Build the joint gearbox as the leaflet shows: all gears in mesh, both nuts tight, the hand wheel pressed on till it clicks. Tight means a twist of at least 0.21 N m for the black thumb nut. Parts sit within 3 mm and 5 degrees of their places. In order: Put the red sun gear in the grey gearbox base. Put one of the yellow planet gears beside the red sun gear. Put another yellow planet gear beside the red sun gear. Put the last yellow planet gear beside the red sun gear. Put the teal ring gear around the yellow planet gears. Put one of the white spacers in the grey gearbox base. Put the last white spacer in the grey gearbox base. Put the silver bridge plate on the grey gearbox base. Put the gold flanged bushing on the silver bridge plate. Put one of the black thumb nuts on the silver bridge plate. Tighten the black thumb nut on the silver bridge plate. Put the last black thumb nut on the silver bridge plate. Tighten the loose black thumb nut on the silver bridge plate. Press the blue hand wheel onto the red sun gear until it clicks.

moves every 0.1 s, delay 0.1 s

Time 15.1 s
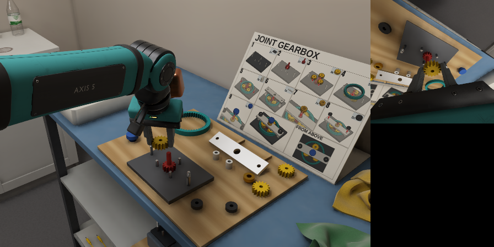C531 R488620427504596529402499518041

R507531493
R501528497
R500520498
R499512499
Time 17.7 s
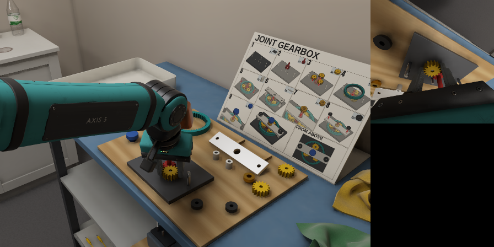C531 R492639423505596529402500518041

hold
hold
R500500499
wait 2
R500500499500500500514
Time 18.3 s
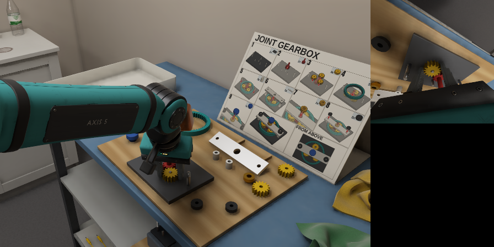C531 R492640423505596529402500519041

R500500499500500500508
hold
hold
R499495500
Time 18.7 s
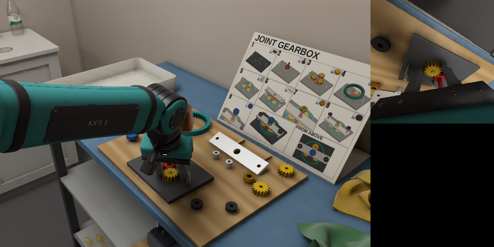C531 R492640423505596529402500519049

R499489500
R499480500
R499471499
R505468498
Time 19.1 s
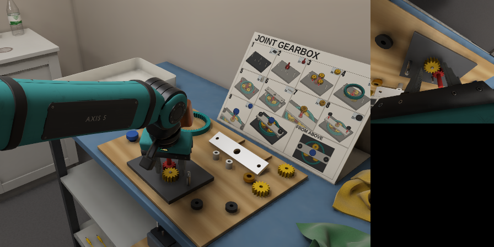C531 R492636423505596529402500519049

R514471497
R529479494500501500500
R544486492500502500500
R555492489500503500507
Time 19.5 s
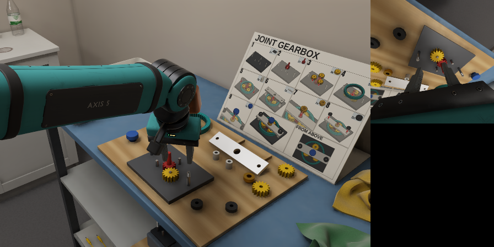C531 R498627422505596529402500519049

R560497488500504500500
R562500488500504499500
R563504487500504499500
R562508488500504499500
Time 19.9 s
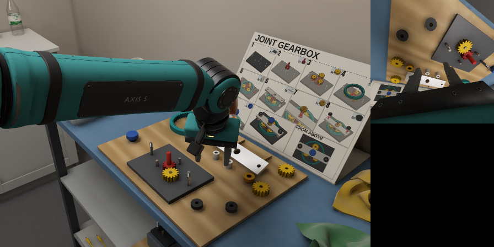C531 R519626418506596529403499524056

R560512488500504499500
R553516490500503499500
R542520491500502499500
R529520494500502499500
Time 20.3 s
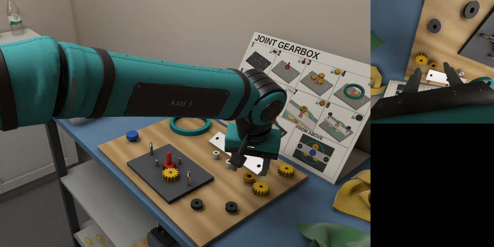C531 R540631414507595529404499528056

R515517496
R506511498
R501506499
hold
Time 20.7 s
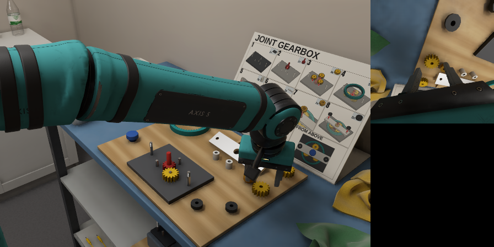C531 R546637413508595529404499529056

hold
hold
R499502500
R499506500
R499510500
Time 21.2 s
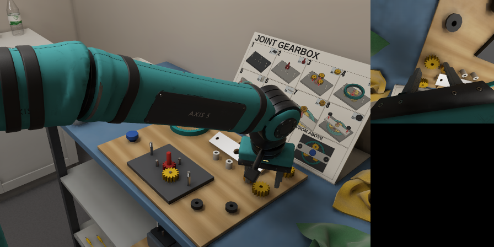C531 R546638413508595529404500529056

R499511500
R499510500
R498508500
R499505499
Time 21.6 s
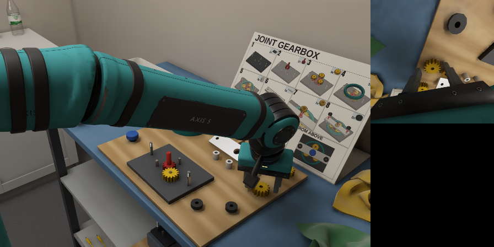C531 R546642413508595529404500529056

R499502499
hold
hold
R499499500500500500476
hold
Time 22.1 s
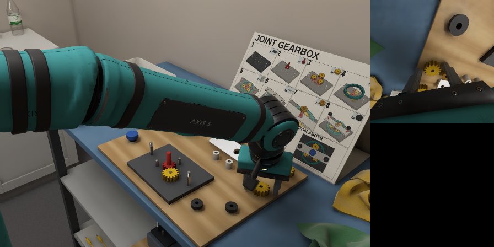C531 R546643413508595529404500529056

hold
hold
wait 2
R499493500
R498486500
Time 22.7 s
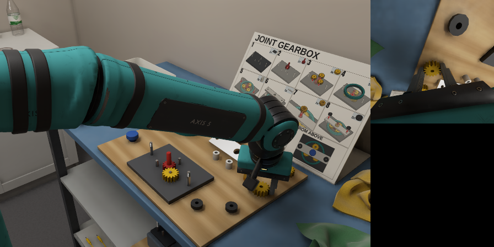C531 R546643413508595529404500529041

R493475502500501499500
R485469506500504500500
R470470513500509500500
R458475520500513500500
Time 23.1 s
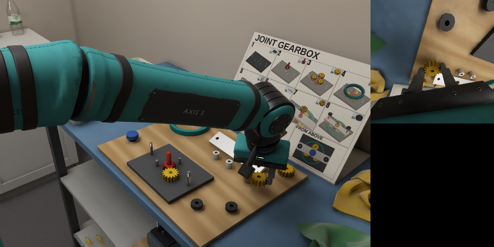C531 R543635414509595528405500532041

R448482524500516500500
R445488526500517500500
R444493526500518500500
R444496526501518500500
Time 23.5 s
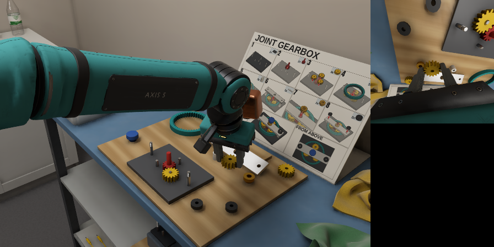C531 R525629423515596525413501550041

R445499525501517500500
R447502524501516501500
R454505521500513501500
R463508518500510501500
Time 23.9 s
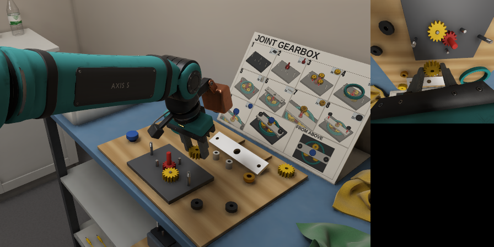C531 R506629432521595522426501567041

R475509512500506501500
R485509506
R493507502501501500500
R498505500
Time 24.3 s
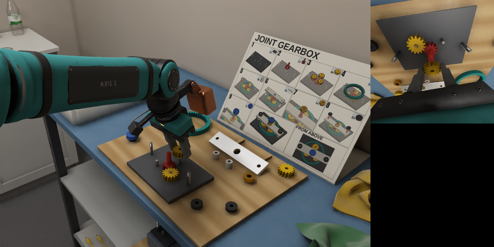C531 R498632437521596520431500572041

hold
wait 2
R499499499
R499500499
R499501499
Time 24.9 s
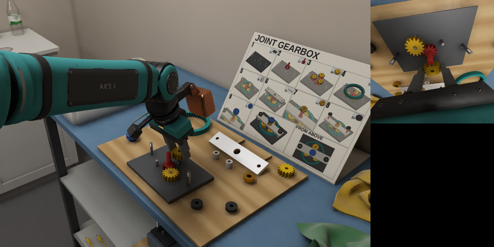C531 R498634437522595521431500573041

R499502499
R499502499
R499503499
R499504500
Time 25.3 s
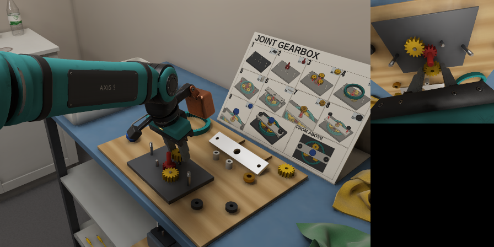C531 R497635437522595521431500573041

R500505500
R500505499
R500505499
R499504499
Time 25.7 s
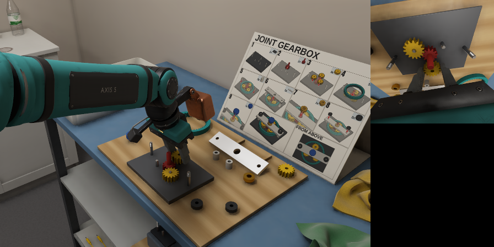C531 R497637437522595521431500573041

R499504499
R499504499
R500505500
R500505500
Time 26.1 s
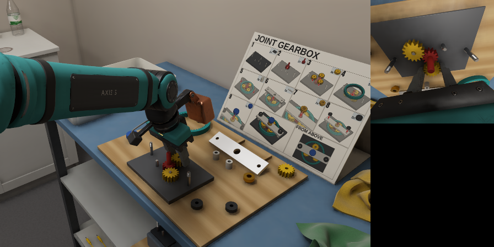C531 R497639437522595521431500573041

hold
R499502499
hold
hold
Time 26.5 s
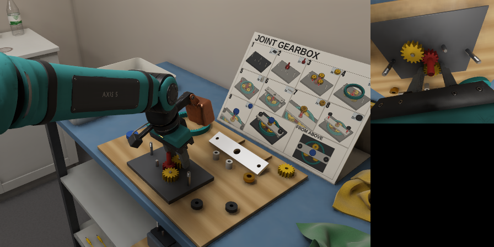C531 R497640437522595521431500573041

hold
R500500499500500500515
R500500499500500500508
hold
hold
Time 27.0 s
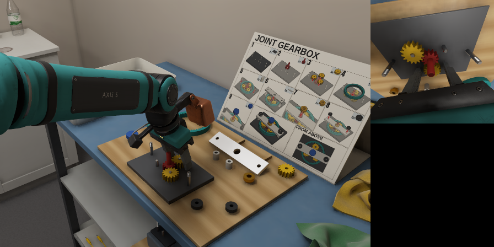C531 R497640437522595521431500573054

R499498499
R499493499
R500486499
R501478499
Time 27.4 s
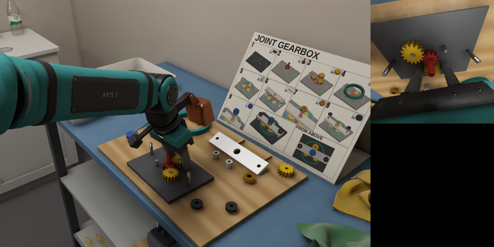C531 R497640437522595521431500573049

R504474499
R515476498500501500500
R529482497500503500500
R545488496500505500500
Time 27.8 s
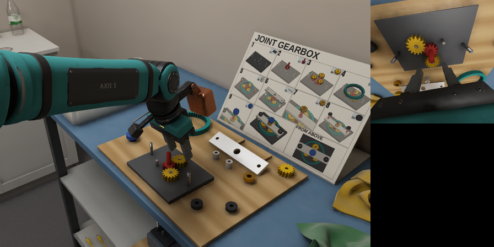C531 R499632436522595521431500573049

R554492495500506500507
R560494494500506499500
R561496493500506499500
R562498493500507499500
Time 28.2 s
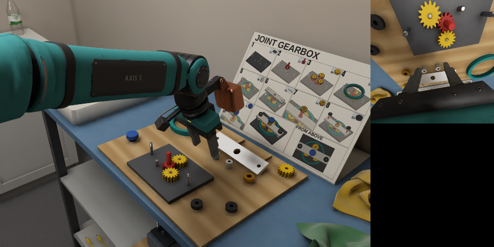C531 R517629435523595519436499577056

R562500494500507499500
R562503494500507499500
R561504494500507499500
R559507494500507499500
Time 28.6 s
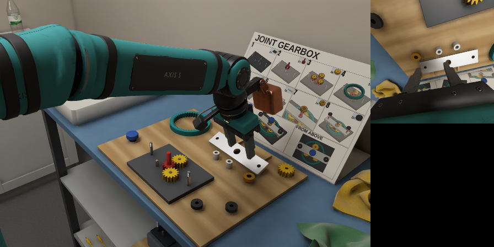C531 R539629433524595518443499582056

R556509494500506499500
R548512495500505499500
R538514496500504499500
R523513497
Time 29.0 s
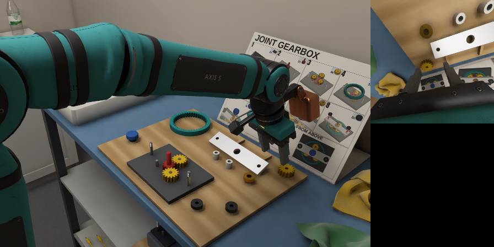C531 R559632430525595516449499586056

R512511498
R504505499
R501502500
hold
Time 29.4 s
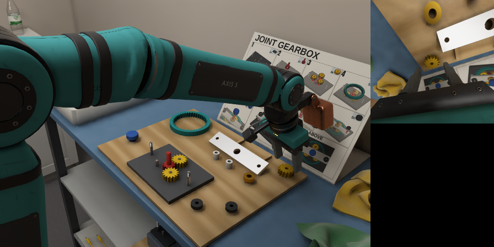C531 R566637430526595515451500587056

hold
hold
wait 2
R498503499
R498507499
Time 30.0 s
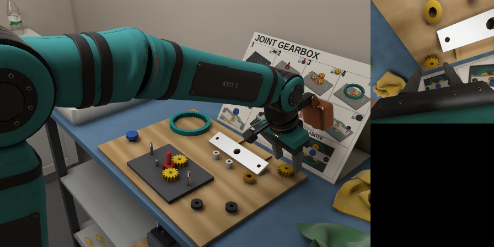C531 R566637430526595515451500587056

R498510499
R499511500500500499500
R499510500
R499508500
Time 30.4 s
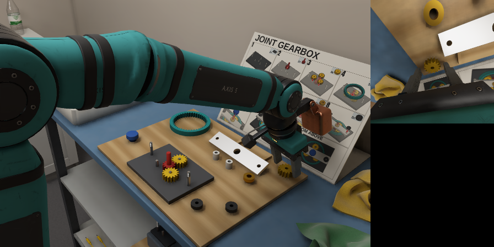C531 R566641430527595515451500587056

R499505500
hold
hold
R499499499500500500476
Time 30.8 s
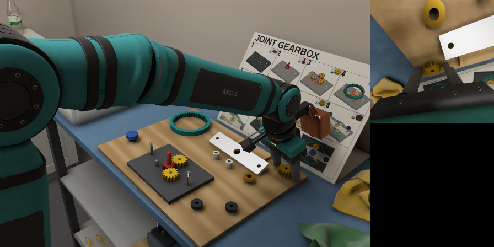C531 R566643430527595515451500587056

hold
hold
R499499500
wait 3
R499493500
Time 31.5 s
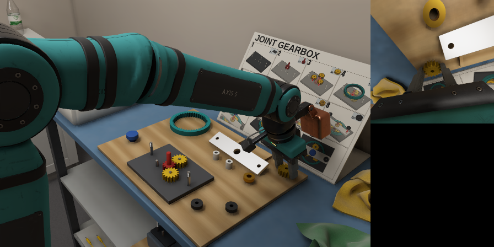C531 R565643430527595515451500587041

R497485500
R490472500500502500500
R479462500500503500500
R465459501500505500500
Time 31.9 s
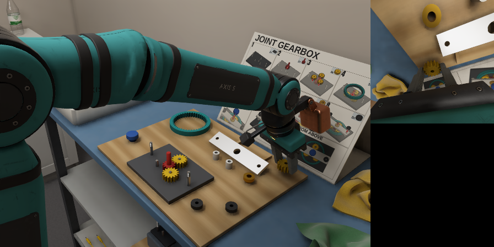C531 R564637430527595515452500588041

R453463501500507500500
R445471502500508500500
R441477502500509500500
R439482503500509500500
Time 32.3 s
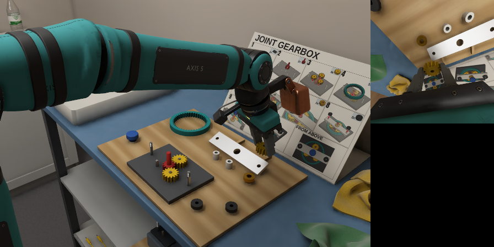C531 R547625431529595512459500591041

R437486502500509501500
R437489502500508501500
R437491502500508501500
R436494502500508501500
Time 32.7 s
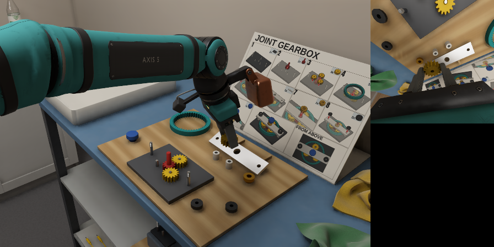C531 R525620432530595509470500595041

R436495503500509501500
R436498502500509501500
R437500503500508501500
R441503502500507501500
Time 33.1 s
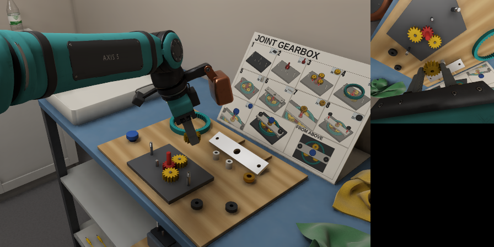C531 R503619433531595506480500598041

R447506502500506501500
R460511501
R472516501
R485524501
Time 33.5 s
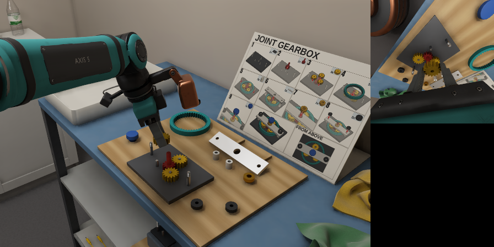C531 R485622434531595504487500599041

R494528500
R498526499
R499518499
R499510499
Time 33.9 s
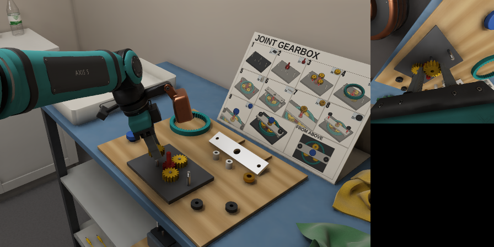C531 R483631435531595504487500599041

R500505499
R500502499
R500501499
hold
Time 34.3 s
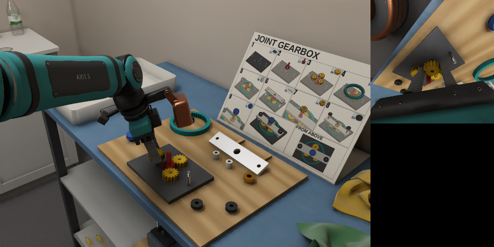C531 R483633435531595504487500599041

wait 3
R500500499500501500500
R500501499
R500502499
R499502499
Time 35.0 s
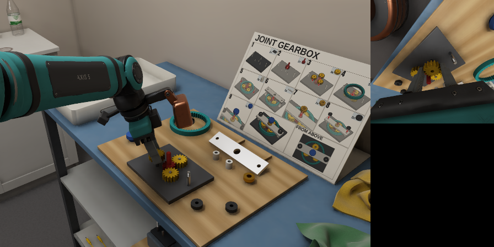C531 R483634435531595504487500599041

R499503499
R500504499
R500505499
R500505500
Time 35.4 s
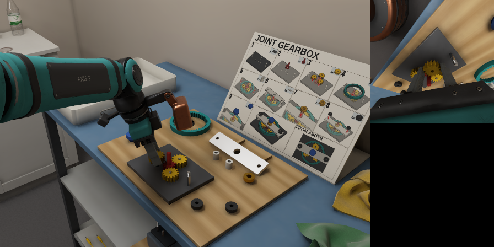C531 R483635435531595503488500599041

R500505500
R500505500
R500504499
R500505499
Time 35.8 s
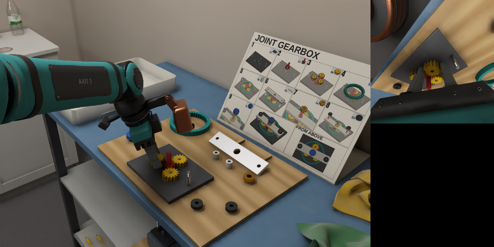C531 R483638435530595503488500599041

R500505499
R500505499
R500503499
R500502499
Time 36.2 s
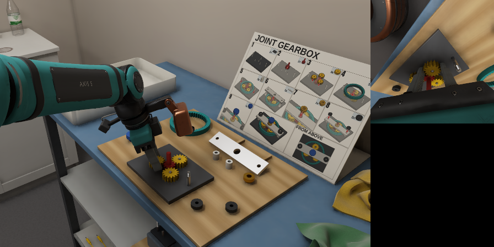C531 R483640435530595503488500599041

hold
hold
R500500499500500500514
R500500499500500500508
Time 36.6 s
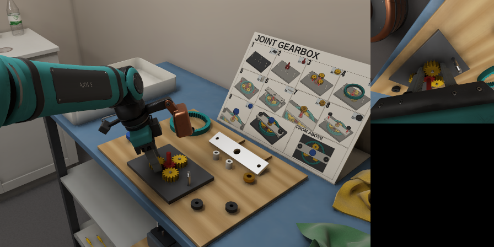C531 R483640435531595504487500599041

hold
hold
R499496500
R499489500
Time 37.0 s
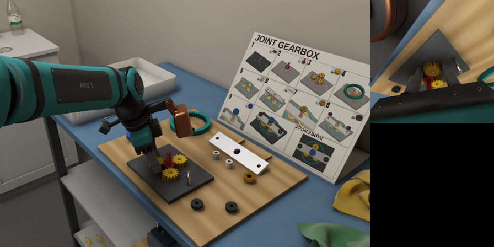C531 R483640435531595504487500599049

R499479499
R500467499
R501462500
R503464503500499500500
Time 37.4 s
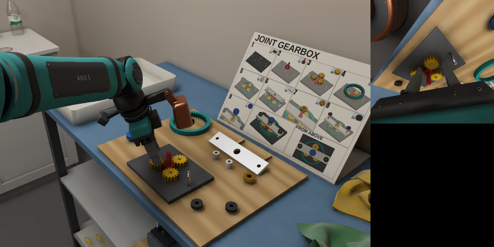C531 R483632435531595504487500599049

R509472513500495500500
R518480526500488500500
R527488539500481500479
R533493547500475500500
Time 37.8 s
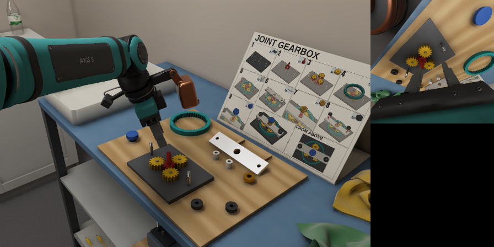C531 R487623441530595506479500598049

R535497551501472499500
R536500552501470499500
R536504552501469499500
R536508552501469500500
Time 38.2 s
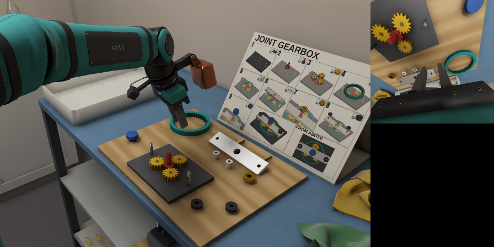C531 R500623459526595516447501585028

R535513551501470500500
R533517549501471500500
R529521542502474499500
R523525532502479499500
